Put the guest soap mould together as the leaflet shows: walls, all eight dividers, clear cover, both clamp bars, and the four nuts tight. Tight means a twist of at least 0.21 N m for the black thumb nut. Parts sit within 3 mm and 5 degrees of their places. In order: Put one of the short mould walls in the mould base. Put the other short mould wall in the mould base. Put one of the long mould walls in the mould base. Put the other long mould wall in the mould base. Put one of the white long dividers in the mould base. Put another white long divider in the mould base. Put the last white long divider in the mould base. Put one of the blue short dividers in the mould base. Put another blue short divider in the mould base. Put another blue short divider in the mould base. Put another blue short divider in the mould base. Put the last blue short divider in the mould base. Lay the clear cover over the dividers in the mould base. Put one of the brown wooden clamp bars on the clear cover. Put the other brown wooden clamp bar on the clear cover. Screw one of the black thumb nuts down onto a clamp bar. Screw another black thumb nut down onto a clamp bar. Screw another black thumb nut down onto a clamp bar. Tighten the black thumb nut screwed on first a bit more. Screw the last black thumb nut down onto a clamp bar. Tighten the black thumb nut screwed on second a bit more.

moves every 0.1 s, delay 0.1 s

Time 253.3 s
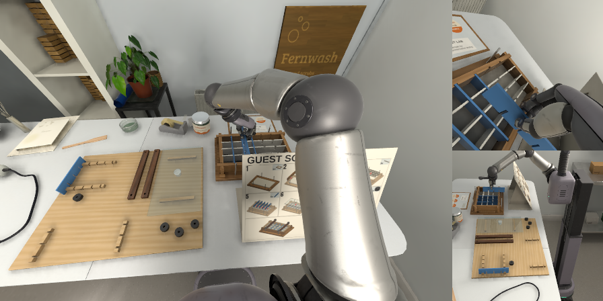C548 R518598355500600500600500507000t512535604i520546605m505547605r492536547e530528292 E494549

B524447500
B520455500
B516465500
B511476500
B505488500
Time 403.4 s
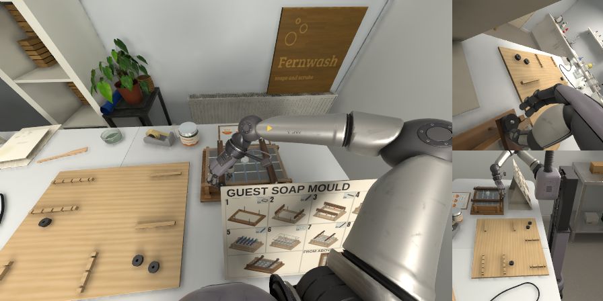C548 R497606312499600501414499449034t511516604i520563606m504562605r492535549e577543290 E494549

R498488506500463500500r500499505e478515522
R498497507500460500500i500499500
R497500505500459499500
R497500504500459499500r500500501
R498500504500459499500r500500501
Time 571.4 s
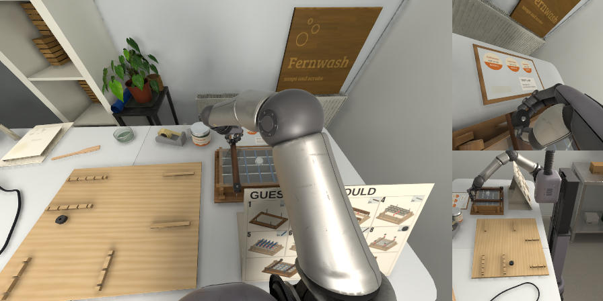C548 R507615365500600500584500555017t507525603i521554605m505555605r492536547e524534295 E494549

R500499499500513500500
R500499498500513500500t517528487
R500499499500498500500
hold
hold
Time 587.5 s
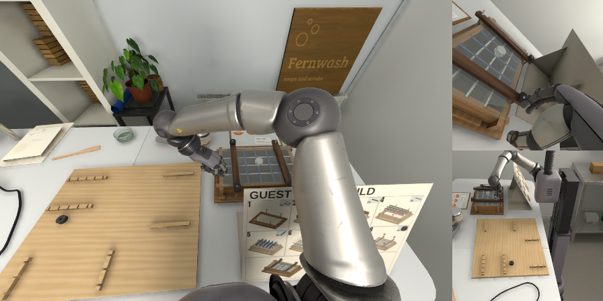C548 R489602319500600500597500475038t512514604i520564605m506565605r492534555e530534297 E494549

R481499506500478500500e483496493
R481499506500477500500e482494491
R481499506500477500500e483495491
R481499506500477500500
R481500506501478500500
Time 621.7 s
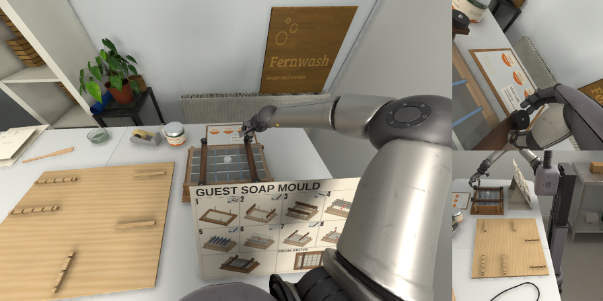C548 R523613369500600500468500595037t513515604i520564605m505564605r492534555e567535291 E494549

hold
hold
hold
hold
R499500499t500505500i500495500m500495500
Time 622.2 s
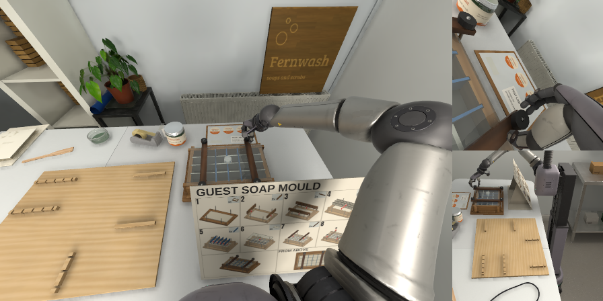C548 R523613369501600501465500594037t513515604i520564605m505564605r492534555e569536291 E494549

hold
Ri500495500m500495500
R499500499t500504500i500495500m500495500
Rt500503500i500495500m500495500
R499500499500501500500t500504500i500497500m501500500
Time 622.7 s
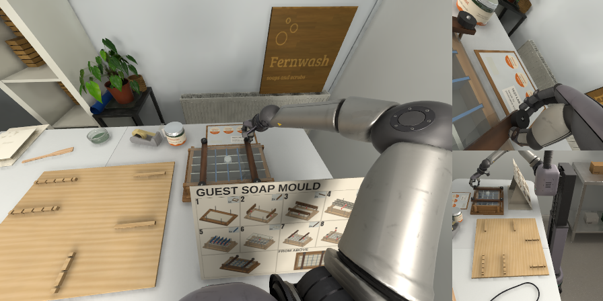C548 R523613369501600501465500594027t513519604i520558605m505559605r492534555e569536291 E494549

R499500498500507500500t500504500i500500499m500501500
R499500498500515500500t499500500i500498499m500498499e474482499
R498500498500527500500t501510497i499492498m500492497r500500499
R498499499500538500500t502520493i498485496m500486495r500500498
R500499499500551500500t504528488i497483495m499483493
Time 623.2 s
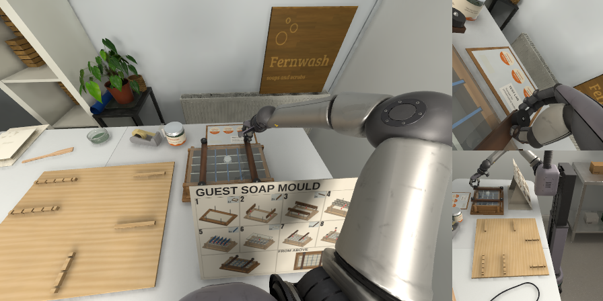C548 R523614369500600500479500598022t512522604i521556605m505558605r492534555e562531291 E494549

R500498499500560499500r500500498e432489502
R500498499500566499500t505527489r500500498
R500498499500568499500t504524491i497486495m500487495r500500498
R500499499501568500500t502520493i498488496m501489496r500500498e456524516
R500499498501566500500t502523491i498486495m501488495r500500498
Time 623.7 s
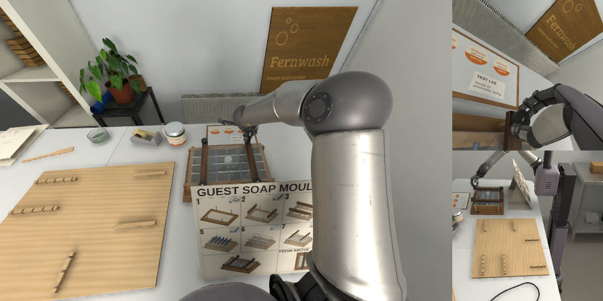C548 R524614369500600499560500580019t514524604i520555605m504555605r492534552e537528292 E494549

R499499497500560499500t502527489i498485495m501487495r500500498
R499499497499551499500t502528488m500486494r500500498
R499499497499540500500i497485495r500501498
R499499497500529500500
R499499497500517500500t501524490i497486495m500487494
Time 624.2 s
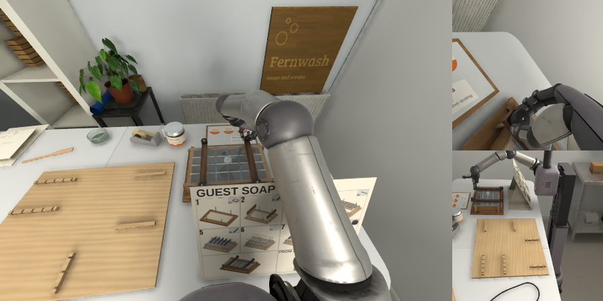C548 R524614369500600499600500508019t514524604i521555605m505555605r492534549e525542300 E494549

Rt501526489i497485494r500501499
R499499497500502500500t502527488i497484494m500486493
Rm500486494
Rr500501499
R499499498500500500500
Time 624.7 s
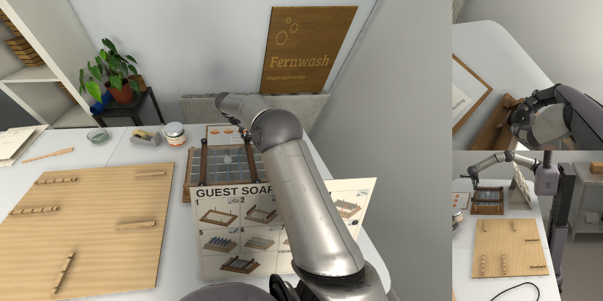C548 R523614369500600500600500492018t514524604i521555605m505555605r492536547e524547302 E494549

hold
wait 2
Rt501523491i497486496m500488495
R500498498500498500500t500510497i498494498m500495498
R500498498500492500500t500499500i500501500m500501500
R500498498500484500500t500498500i500502500m500502500
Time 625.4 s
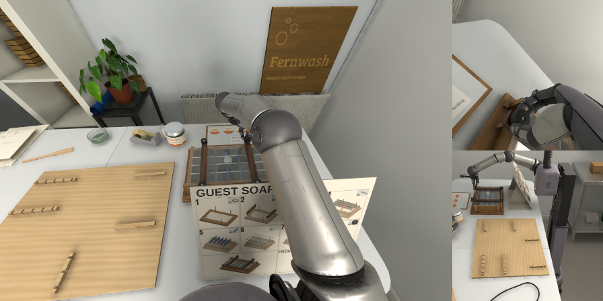C548 R523614369500600500600500491019t514524604i522555605m505556605r492536547e524547302 E494549

R500499498500474500500t500497500i500503500m500503500
R500499499500465500500t499497500i500504500m500504500
R500499499500454500500t499493500i499507500m500507500r500499503
R500498499500446500500t499494500i499505500m500505500r500498505e521463480
R499498498500440500500t499496500r500498506
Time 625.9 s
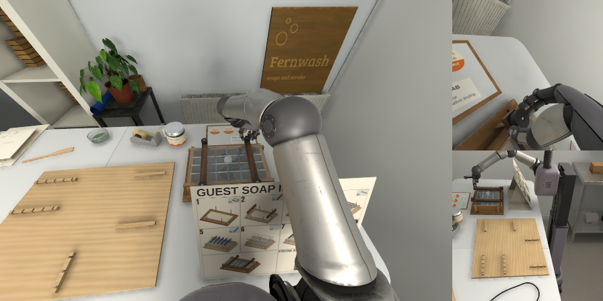C548 R524614369500600499595500530029t514519604i522560605m505561605r492536547e528537298 E494549

R499498498500439500500i499501500r500498505
R499499498500439500500r500499504
R499499499500439501500e548489489
R499499499500440501500
R499499499500443501500
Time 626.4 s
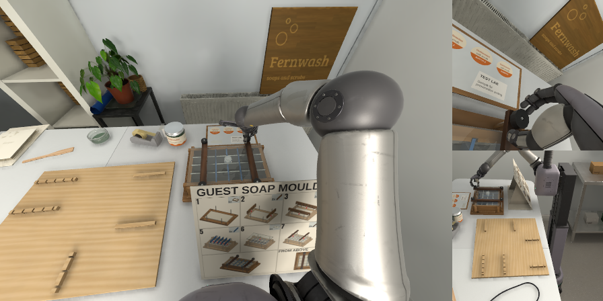C548 R523614369501600499536500593036t513515604i520564605m505564605r492533555e543526291 E494549

R499498499501451501500r500500501
R500499500501460500500
R500498500501474500500
hold
hold
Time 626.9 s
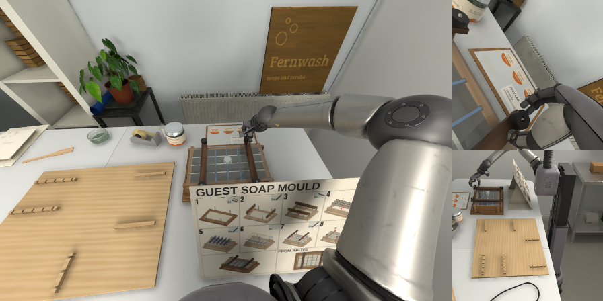C548 R523613369501600501469500595036t513515604i520564605m505564605r492533556e567535291 E494549

R499499499500499500500
hold
hold
Rt500502500i500497500m500498500
R499500499t500505500i500495500m500495500
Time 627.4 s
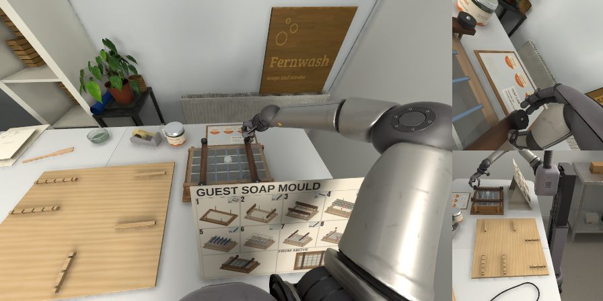C548 R523613369500600501465500594036t513515604i520564605m505564605r492533556e569536291 E494549

Ri500495500
Ri500495500m500495500
R499500499t499503500i500495500m500495500
Rt499503500i500495500m500495500
Rt500503500i500499500m500495500
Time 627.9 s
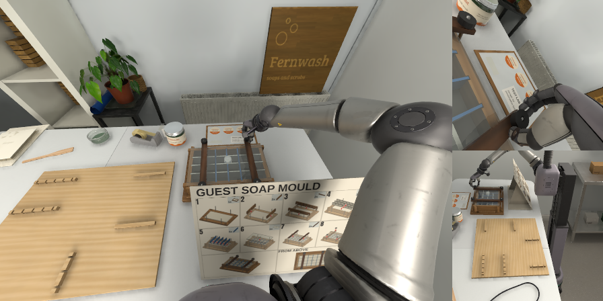C548 R523613369500600501465500594025t513520604i520557606m505558605r492533556e569536291 E494549

Rt500499501i500498500m500499500
Rt501509498i499494498m500496498r500500499
Rt502521493i498488496m500490495r500500498
Rt503530488i497484494m500485493r500500497
hold
Ri498483494m499485493r500500498
Rt501523492i499486496m499487495r500500498
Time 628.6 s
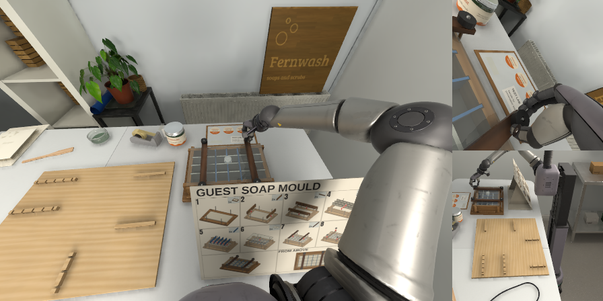C548 R523614369500600501465500594019t513523604i519555605m506555605r492534553e569536291 E494549

Rt501519494i499488497m499489496r500500498
R499499498500506500500t501520493r500500498
R499499498500514500500r500500498
R499500498499525500500e459474499
R499499498499536500500t503523492i497487496m499487495r500501498
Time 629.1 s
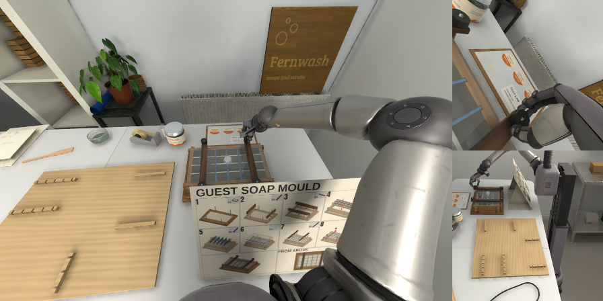C548 R523614369500600500474500596019t512523604i521554606m505556605r492534550e567534291 E494549

R499499499500548500500t504525490i497486495m499485494
R500499499500558499500t505528488i497485494m499484493r500501498
R500499499501565499500
R500499499500568499500r500501499
R500499498500568499500t503525490i497487495m500486494e453522515
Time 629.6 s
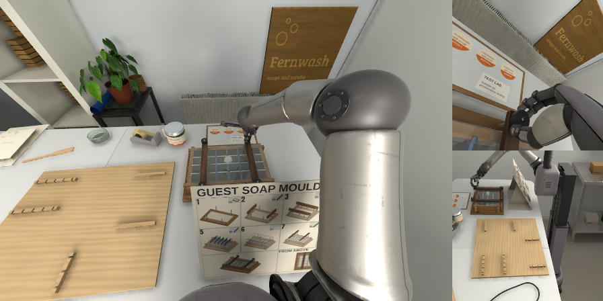C548 R524614369500600500548500588018t513523604i521553605m504555605r492535548e542526291 E494549

R500499498500567500500t503528488i497485495m500486494r500501499
R500499497500562499500
R499499497500554500500t503529488
R499499497500542500500
R499499497500531500500
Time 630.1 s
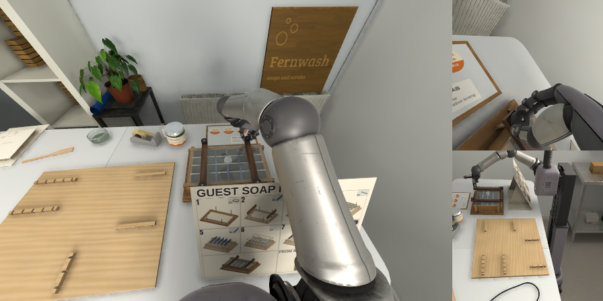C548 R524614369500600500599500515018t513523604i521553606m504555605r492536547e526539298 E494549

R499499497500519499500
hold
R499499497500503500500
hold
hold
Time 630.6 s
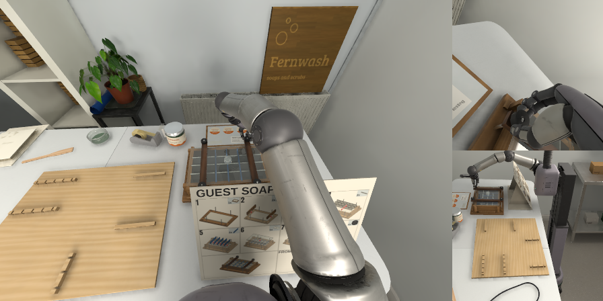C548 R524614369500600500600500492018t513523604i521553606m504555605r492536547e524547301 E494549

R499499498500500500500
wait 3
Rt503527489
Rt501514496i498493498m500493497
R499499497499498500500t500499500i500501500m500500501
R499499497499492500500t500498500i500502500m500502500
